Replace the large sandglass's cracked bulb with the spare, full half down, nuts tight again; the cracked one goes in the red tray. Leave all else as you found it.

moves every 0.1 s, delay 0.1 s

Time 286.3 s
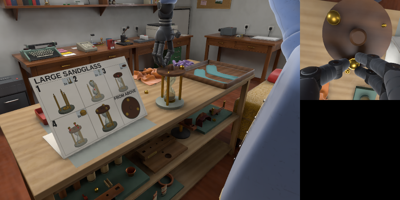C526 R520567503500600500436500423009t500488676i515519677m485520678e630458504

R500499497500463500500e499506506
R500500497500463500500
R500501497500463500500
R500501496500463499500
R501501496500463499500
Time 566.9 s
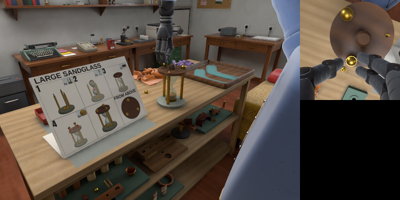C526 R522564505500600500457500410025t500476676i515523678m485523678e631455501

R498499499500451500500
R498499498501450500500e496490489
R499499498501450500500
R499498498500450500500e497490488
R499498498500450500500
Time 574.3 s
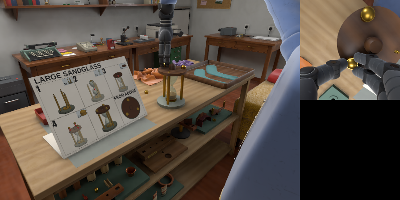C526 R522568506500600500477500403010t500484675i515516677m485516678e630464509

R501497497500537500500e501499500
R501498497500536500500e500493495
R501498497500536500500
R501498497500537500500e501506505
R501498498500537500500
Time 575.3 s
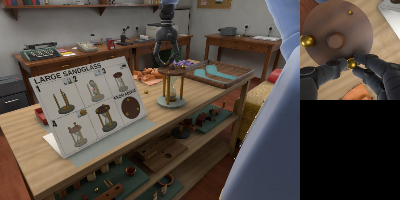C526 R522568505500600500400500503010t500484675i515517677m485516678e631463509

R500498498500529500500
R500498498500521500500
R500498498500512500500
hold
hold
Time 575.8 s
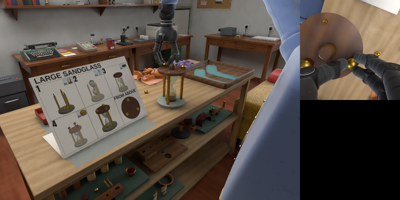C526 R522568504501600500412501547010t500484675i515517677m485516678e631466511

Rt500514494i500489496m500487495
Rt500505498i500496499m500495498
Rt500499500i500501500m500501500
Rt500498500i500502500m500502500
Rt500497500i500503500m500503500
Rt500497500i500503500m500503500
hold
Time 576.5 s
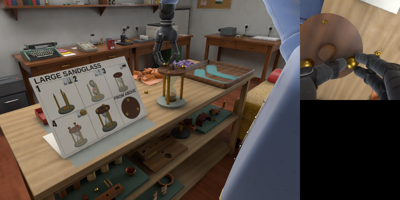C526 R522568504501600500412501547017t500481675i515520678m485520678e631466511

hold
Rm500501500
Rt500498501m500502500
R499497498t500497501i500501500
R499494498
R500492498500498500500t500498500
R500492499500489500500i500501500e503495496
R500493499500478500500t500499500
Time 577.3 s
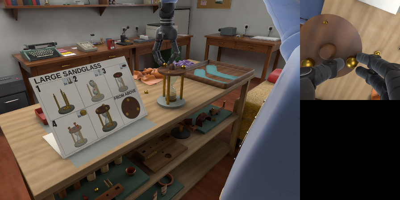C526 R522566504501600500412501547023t500477676i515522678m485523678e631465510

R500495500500466500500
R500497500500457501500e502493495
R500499501500453501500
R500498500501452500500e500492493
R500498500501452500500
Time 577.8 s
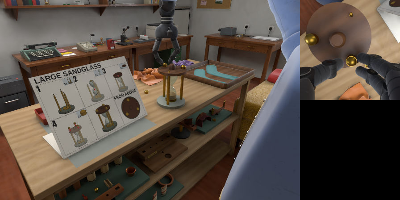C526 R522565505500600500401500484024t500476676i515523678m485523678e632461507

R499498499500451500500e499491491
R500499499500451500500
R499498499500450500500e499491491
R499499500500450500500
R498498499501450500500e498491490
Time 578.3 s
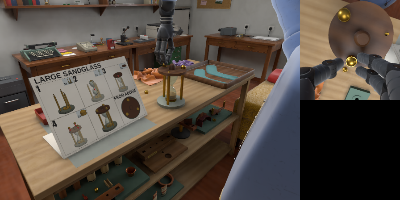C526 R522565505500600500452500412024t500476676i515523678m485523678e631456502

R498498499501450500500
R499498498500450500500e498490489
R499499498500450500500
R499498498500451501500e498490489
R499498498500451501500
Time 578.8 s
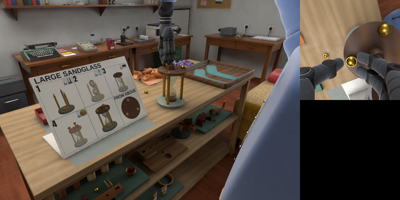C526 R521565505500600500542500409024t500476676i515523678m485523678e630450495

R499499498500450500500e496490488
R499499497500450500500
R499498497500450500500e496490486
R500499498500450501500
R500498497500450501500e497489486
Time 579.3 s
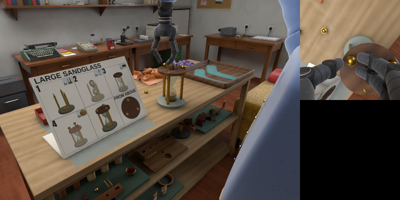C526 R521565505500600499598500479025t500476676i515523678m485523678e628444488

R501499497500450500500
R500498497501452500500e497494491
R500499498500453501500e500500499
R501499498500452500500e501501502
R502499498500452500500e501501502
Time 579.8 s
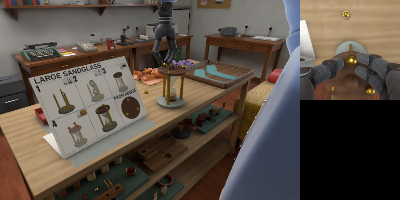C526 R520565504500600500576500565025t500476676i515523678m485523678e627439481

R501499497500452500500e501502502
R501498498500453500500e501502502
R501498498500456500500e502503505
R501498499500463500500e503508513
R501500499500474500500e504513519
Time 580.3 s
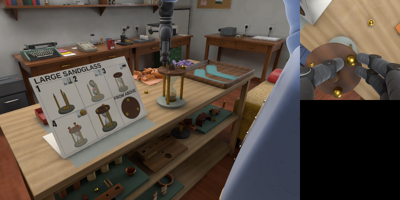C526 R521565504500600500499500600025t500476676i515523678m485523678e628440482

R500502499500487500500e502514519
R500504498500496500500e501512516
R500504498e500511514
R500504498e500511514
R501502498e500510513
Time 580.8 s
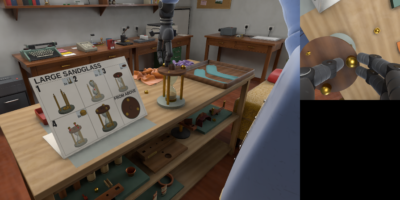C526 R521567504500600500475500597025t500476676i515523678m485523678e629445490

R501501498e500509511
R500500498
hold
hold
hold
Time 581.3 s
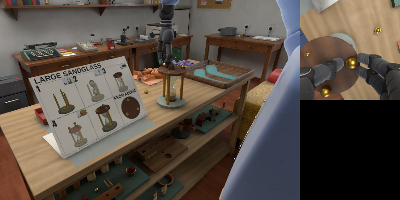C526 R521568504500600500475500597025t500476676i515523678m485523678e630448493

Rt500504500i500496500m500495500
hold
Rt500504500i500496500m500495500
Rt500504500i500496500m500495500
Rt500504500i500495500m500499499
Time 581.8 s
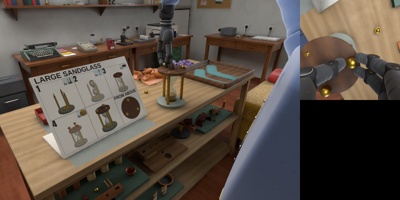C526 R521568504500600500475500597017t500480676i515520678m485519678e630448493

Rt500504499i500497499m500496498
Rt500513494i500490496m500488495
Rt500521489i500483492m500481492
hold
Rt500521490i500482493m500481493
R500498499t500522489i500481492m500480492
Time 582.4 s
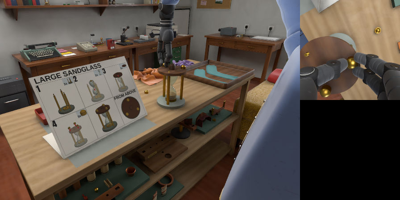C526 R521568504500600500475500597010t500484675i515517677m485516677e630448493

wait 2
R499498498500504500500e499506507
R499499498500508500500e500511513
R499499499501513500500t500521490i500483493m500481492e501516518
R499499499501518500500e500521523
R499500498500522500500e500523524
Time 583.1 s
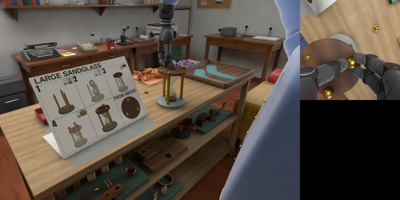C526 R521568504500600500486500599009t500485675i515516677m485515677e630452497

R499500499500526500500t500520491
R499500499500531500500
R498500499500535500500t500519492i500485494m500483493
R498500499500537499500
R498501499500537499500
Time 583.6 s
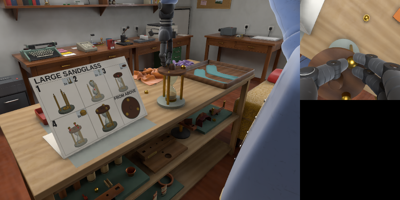C526 R521567504500600499536501593008t500485675i515515677m485515678e630459505

R498501499501537500500t500517492i500486494e498502501
R499500499501537500500m500483493
R499500499500537500500t500516493i500487495m500484494e498504503
R499501500500537500500t500513494i500488495m500486494
R499500499500537500500t500512495i500489496
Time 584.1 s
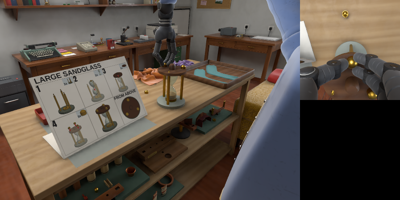C526 R520567504500600499587501550008t500485675i515516677m485516678e630461507

R499501499500537500500
R499501499500537499500e497508507
R499501500500537499500
R499501499500537500500e499500500
R500500499500537500500e501494495
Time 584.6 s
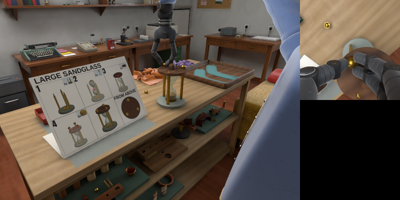C526 R520567505500600500599500484008t500485675i515516677m485516678e629465510

R500500499500537500500
R500501499500537500500t500511496i500489496m500487495e500506505
R500501499500537500500t500507497i500492497m500490496
R500501499500537500500t500506498i500493498m500491497e499506505
R500501499500537500500t500503499i500496499m500494498e500503502
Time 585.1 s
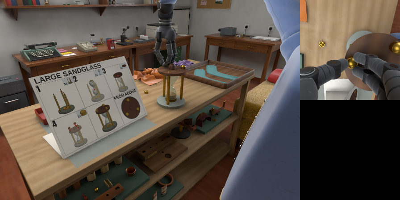C526 R521567505500600500567500425008t500485675i515516677m485516678e629464510

R500501499500537500500
R500501499500537500500e500505504
R500501499500537500500t500503499m500495498e500495496
R500501498500537500500m500494498e500495496
R500501498500538500500
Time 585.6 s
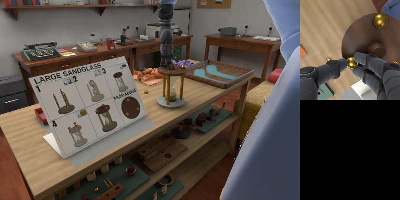C526 R521567506500600500505500400010t500484675i515517677m485516678e630464509

R500501498500537500500i500497499e501509507
R500501498500537500500
R500501498500537500500e502501501
R501501499500537500500e502494496
R501501498500537500500
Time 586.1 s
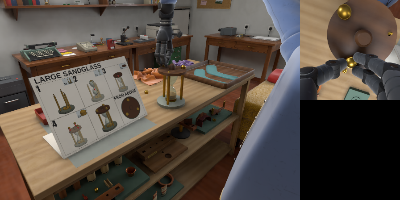C526 R521568505500600500441500420010t500483676i515516677m485515678e630465510

R501501498500537500500e502506505
R501501498500537500500t500504499i500499499m500497499
R500501498500537500500e501506505
R500501497500537500500e501496497
R500501497500537500500e501495496
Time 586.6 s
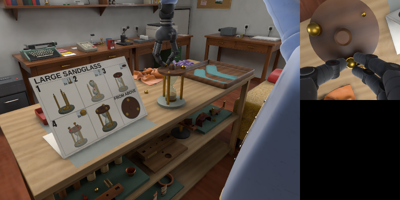C526 R522568505500600500403500475010t500483676i515516677m485515678e631465510

R500501497500537500500
R500501497500536500500i500498500e501508507
R500501497500530500500
R499501497500522500500
R499501498500512500500
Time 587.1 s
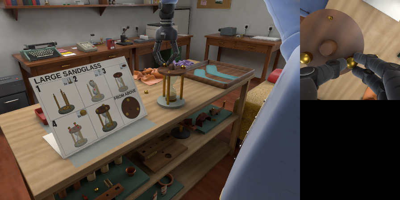C526 R522568504500600500407500538010t500483676i515516677m485515678e631465510

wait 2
Rt500503499i500499500m500498499
Rt500501500m500499500
Rt500499500i500501500m500501500
Rt500498500i500502500m500502500
Rt500497500i500504500m500504500
Rt500496500i500505500m500505500
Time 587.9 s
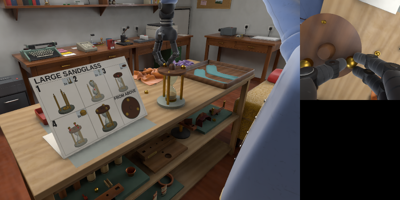C526 R521568504500600500412500547013t500481676i515516677m485516678e630466511

hold
Rt500498500i500502500
Rm500502500
R500498498t500499500i500501500m500502500
R500497498i500502501
R500495499
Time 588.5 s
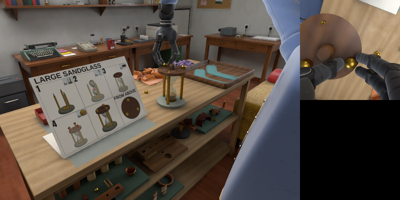C526 R521568504500600500412501547023t500477676i515521677m485522678e630466511

R500493499500498500500t500499501
R501492499500489500500e502495496
R501493499500478500500
R500494499501466500500
R500497499501457500500e501493494
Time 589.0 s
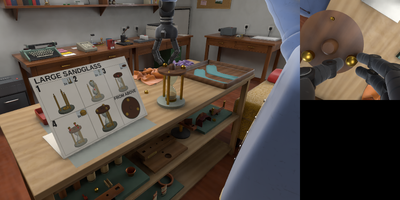C526 R522565504500600500403500526025t500476677i515523678m485523678e631463509

R500499500500454500500
R500499500500453500500e501493493
R500498500500452500500
R499498499500451500500e499491492
R499498500500450500500
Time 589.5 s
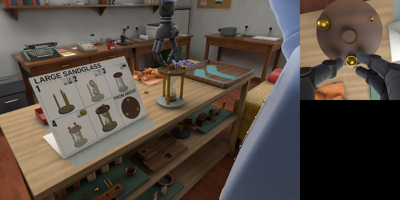C526 R522565505500600500418500443025t500476677i515523678m485523678e631459505

R499498500500450500500e499491491
R499499500500450500500
R499499498500451500500e498491490
R498499498500451501500
R498498498501450501500e498490490
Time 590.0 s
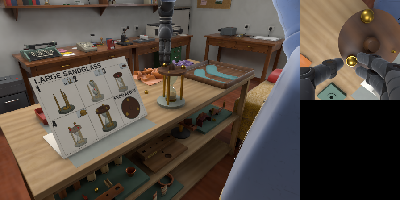C526 R521565505500600500497500400025t500476677i515523678m485523678e630454499

R499499499501450500500
R498498498500450500500e496490488
R498498498500450500500
R499498498500450500500e497490487
R499498497500450501500
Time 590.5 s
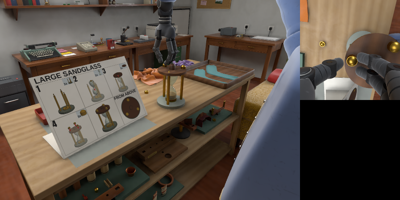C526 R520565505500600500578500438025t500476677i515523678m485523678e629448493

R500498497500451501500e498490487
R500499497500450500500
R500498496500449500500
R500499496500449500500
R501499497500450501500
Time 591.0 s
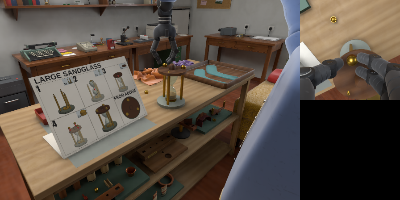C526 R520565504500600499596500526025t500476677i515523678m485523678e627442484

R501498497500451501500e501496495
R502498498500452500500e501500501
R502500498500453500500e501502503
R501500498500453500500e501502503
R501499498500453500500e501501502
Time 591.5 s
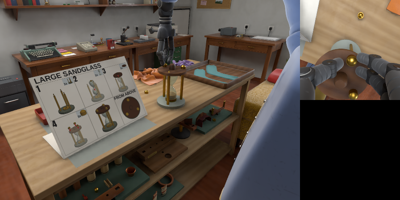C526 R521565504500600499539501592025t500476677i515523678m485523678e627439481

R501498498500456500500e502503506
R501498498500464500500e504509514
R501500499500475500500e504514519
R501503499500488500500e502514518
R500504498e501512516
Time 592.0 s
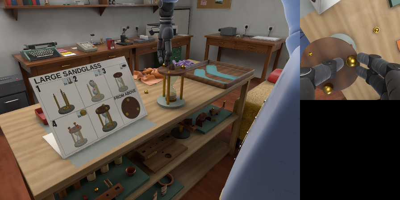C526 R521565504500600499476501597025t500476677i515523678m485523678e628442485

R500504497e499511515
R499504498e499511514
R500503499e500510513
R500502499e500509511
hold
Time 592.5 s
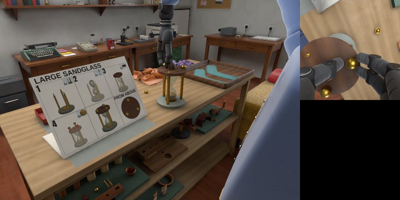C526 R521568504500600499475501597025t500476677i515523678m485523678e629447492

hold
Rt500506499i500495500m500496500
hold
Rt500506500i500495500m500496500
Rt500504500i500500499m500499500
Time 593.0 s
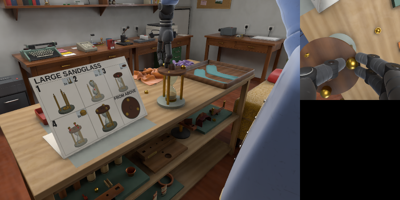C526 R521568504500600499475501597017t500480676i515520678m485520678e629448493

Rt500508497i500493497m500494498
Rt500517491i500485494m500486494
Rt500515493i500487496m500486495
Rt500515493i500488496m500486495
Rt500516493i500488496m500486495
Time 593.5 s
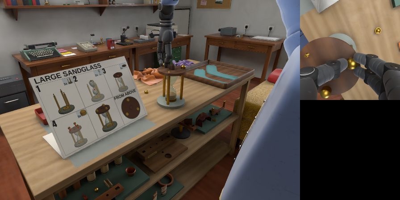C526 R521568504500600499475501597011t500484675i515516677m485518677e629448493

Rt500517492i500487495m500485494
hold
R500498498501501500500t500517493m500485495
R500498499501505500500e501507509
R500498499500509500500e501514515
R500498499500514500500e502518520
R499498498500519500500e501522523
